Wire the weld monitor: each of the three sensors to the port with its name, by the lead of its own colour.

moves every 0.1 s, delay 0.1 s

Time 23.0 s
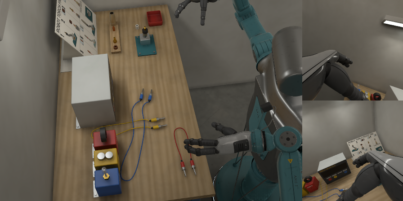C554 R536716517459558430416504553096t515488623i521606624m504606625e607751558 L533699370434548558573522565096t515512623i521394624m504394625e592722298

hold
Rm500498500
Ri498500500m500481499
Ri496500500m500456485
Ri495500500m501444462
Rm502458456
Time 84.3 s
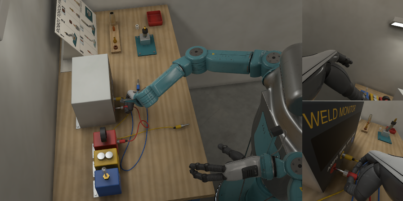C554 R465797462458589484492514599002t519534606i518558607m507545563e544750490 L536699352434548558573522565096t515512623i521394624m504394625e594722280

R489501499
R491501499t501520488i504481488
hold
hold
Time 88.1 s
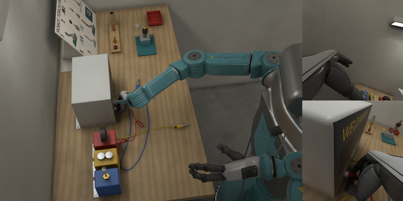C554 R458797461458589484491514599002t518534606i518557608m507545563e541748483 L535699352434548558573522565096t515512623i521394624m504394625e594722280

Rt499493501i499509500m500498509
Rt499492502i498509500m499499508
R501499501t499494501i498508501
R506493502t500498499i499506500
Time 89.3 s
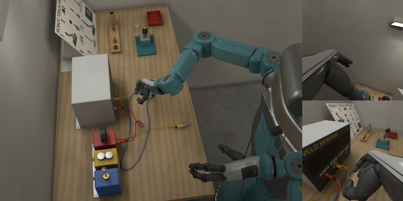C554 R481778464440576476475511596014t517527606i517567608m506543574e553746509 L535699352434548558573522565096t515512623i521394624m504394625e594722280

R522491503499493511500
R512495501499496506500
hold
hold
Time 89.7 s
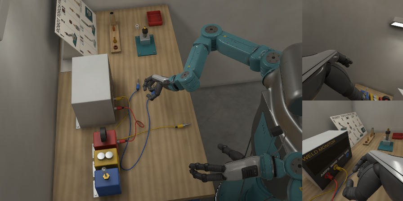C554 R489774465432567469466509594013t517527606i517567608m506543574e561746520 L535699352434548558573522565096t515512623i521394624m504394625e594722280

R500500500500500500500
hold
hold
hold
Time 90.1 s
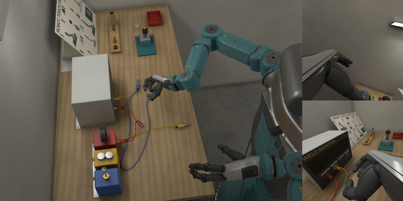C554 R489774465432567469466509594013t517527606i517567608m506543574e562746520 L535699352434548558573522565096t515512623i521394624m504394625e594722280

Li499500500m500508500
Li497500500m500530494
Li495500500m501553474
Li495500500m502552453
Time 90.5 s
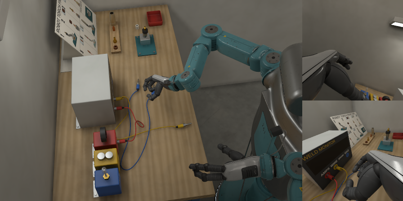C554 R489774465432567469466509594013t517527606i517567608m506543574e562746520 L535699352434548558573522565093t515512623i519394624m504414623e594722280

Lm501531457
hold
Lm501502491
hold
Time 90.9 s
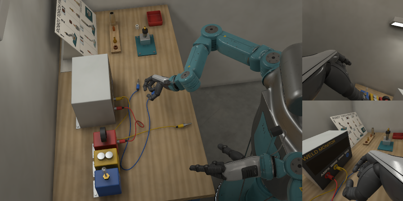C554 R489774465432567469466509594013t517527606i517567608m506543574e562746520 L535699352434548558573522565072t515512623i515395624m506456576e594722280

hold
hold
hold
hold
R497494488497498501500
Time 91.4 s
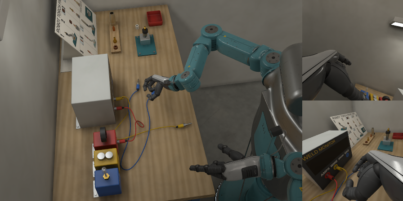C554 R489774465432567469466509594013t517527606i517567608m506543574e562746520 L535699352434548558573522565072t515512623i515395624m506457574e594722280

R494486473494496503500
R492479459490495504500
R492475450487494504500e480497477
R494472446484493504500e480495475
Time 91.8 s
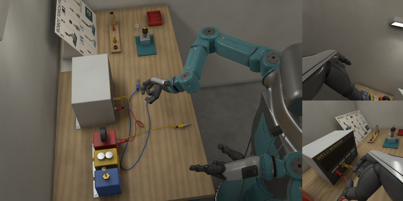C554 R487769454432561461461515591013t517527606i517567608m506543574e557746515 L535699352434548558573522565072t515512623i515395624m506457574e594722280

R496469445483493504500e481496474
R498467446481493503500e483506471
R500466447480493501500e485521466
R503468452479493499500e488527463
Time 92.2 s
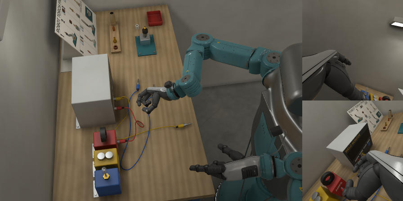C554 R485755431434546441452534581013t517527606i517567608m506543574e549746504 L535699352434548558573522565072t515512623i515395624m506457574e594722280

R504471458479494499500e491523466
R503477469483496499500e494518471
R502484480488498499500e497515477
R501492491494499499500e499509488
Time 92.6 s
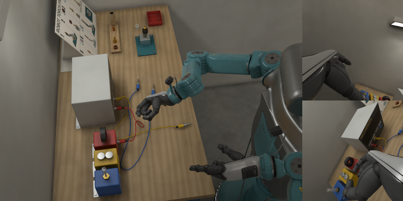C554 R486743412440528425446556563013t517527606i517567608m506543574e545755489 L535699352434548558573522565072t515512623i515395624m506457574e594722280

hold
R500500500
hold
hold
hold
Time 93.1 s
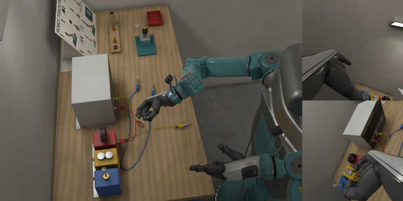C554 R486740410441524423446559560013t517527606i517567608m506543574e544757486 L535699352434548558573522565072t515512623i515395624m506457574e594722280

hold
R505490501
R510477501
R516464502
R519458502e492473493
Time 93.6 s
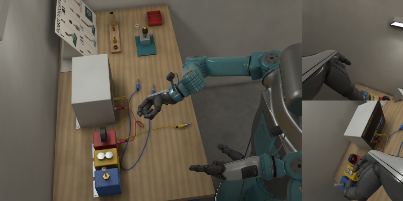C554 R488736410441524423446559560013t517527606i517567608m506543574e543755485 L535699352434548558573522565072t515512623i515395624m506457574e594722280

R520457503e492471493
R518460502e494472492
R513470502
R509479501
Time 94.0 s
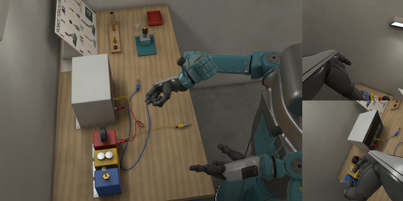C554 R496719411441524423446559560013t517527606i517567608m506543574e540744482 L535699352434548558573522565072t515512623i515395624m506457574e594722280

R505490500
R501496500
hold
hold
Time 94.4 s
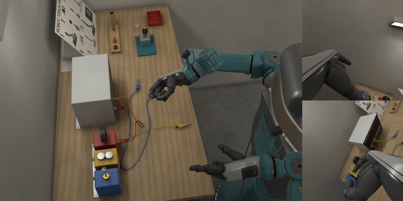C554 R499713411441524423446559560013t517527606i517567608m506543574e540739480 L535699352434548558573522565072t515512623i515395624m506457574e594722280

hold
B500499500
B500495500
B501488500
B502480500
B503471500
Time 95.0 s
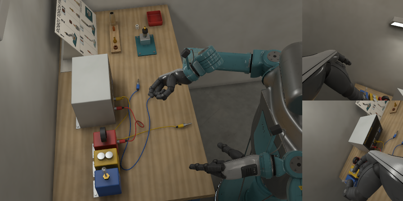C554 R499713413441524423446559560013t517527606i517567608m506543574e539739483 L535699354434547558573522565072t515512623i515395624m506457574e594722282

B503463500
B503456500
B504450500
B505444500
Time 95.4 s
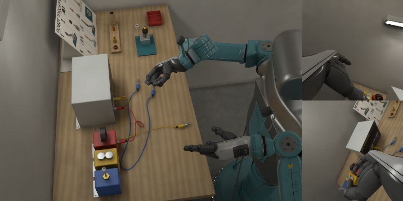C554 R495713429441524423446559560013t517527606i517567608m506543574e536739498 L532699369434548558573522565072t515512623i515395624m506457574e591722297

B505440499
B505436499
B506434500
B506432500
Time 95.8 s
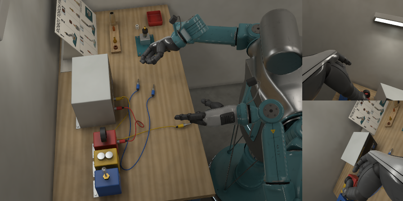C554 R490713455441524423446559560013t517527606i517567608m506543574e531739524 L527699396434548558573522565072t515512623i515395624m506457574e585722323

B506431500
B505431500
B505433500
B505436500
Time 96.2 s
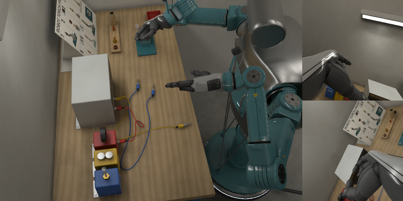C554 R484713485441524423446559560013t517527606i517567608m506543574e525739554 L521699426434548558573522565072t515512623i515395624m506457574e580722353

B505440500
B505444499
B504449499
B504456500
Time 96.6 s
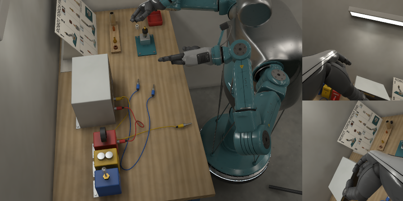C554 R479713512441524423446559560013t517527606i517567608m506543574e520739581 L516699453434548558573522565072t515512623i515395624m506457574e574722380

B503463500
B503470500
B502478500
B501487500
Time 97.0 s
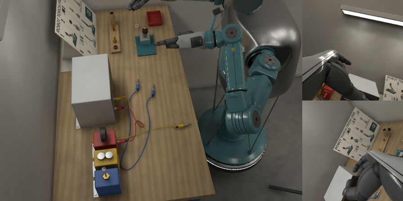C554 R476713529441524423446559560013t517527606i517567608m506543574e517739598 L512699470434548558573522565072t515512623i515395624m506457574e571722397

hold
hold
hold
hold
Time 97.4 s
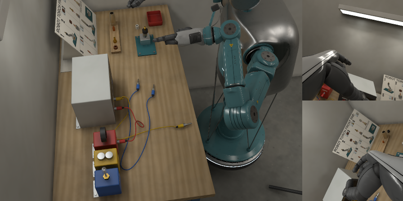C554 R475713532441524423446559560013t517527606i517567608m506543574e516739601 L512699472434548558573522565072t515512623i515395624m506457574e570722400

hold
hold
hold
hold
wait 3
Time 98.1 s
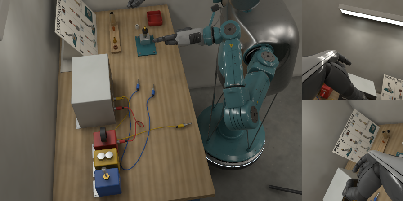C554 R475713532441524423446559560013t517527606i517567608m506543574e516739601 L512699473434548558573522565072t515512623i515395624m506457574e570722400

L499510496498506498500t500497501i500508502
L499522491496513496500t500492502i500514502
L498533485494519494500t500489501i500516497
L498539482493524493500t500489501i500512494
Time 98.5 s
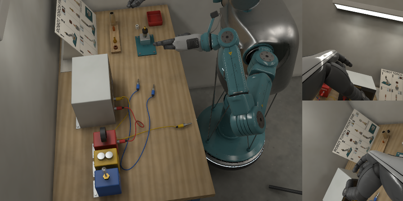C554 R475713532441524423446559560013t517527606i517567608m506543574e516739601 L512705470444553564581521554061t515507624i515405626m506457574e576726397

L498544481493527493500t500490498i500510487
L498546481494529494500t500491493i501511485
L497546480495530495500t500489487i501510489
L496547480496529496500t500489484i501510495
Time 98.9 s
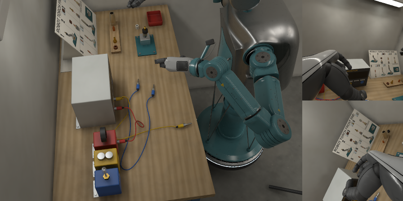C554 R475713532441524423446559560013t517527606i517567608m506543574e516739601 L512724463477563574597516516039t516493621i516422610m506457574e596733392

L496547481497529497500t501489488i501509499
L497548482498530497500t501488493i501505499
L498548483498531497500t501490498i500503500
L498548484498531498500t500497499i501505499m500500499e465520507
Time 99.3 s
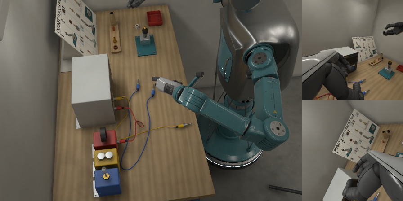C554 R475713532441524423446559560013t517527606i517567608m506543574e516739601 L512744455513566574596511474020t517479607i517431608m506457574e596737392

L497547484498531498500t500503500i500501500m499500500
L497547484497531498500t500501500
L498549485496531498500t500499499i500501499
L498548486496531499500t500491497i501508497m501500498
